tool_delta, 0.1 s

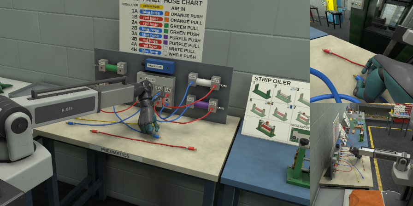R 33 702 1328, 42 91 -7, -28 5 -96, 5, tips 18 30 104, 18 65 105, 7 36 86, -8 31 78, -18 33 70. Base. Camera 719, 2 38 93, 100 -4 0

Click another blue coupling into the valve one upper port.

R497500505500500500499i500500500m500500500r500501499l500500500 B500500500
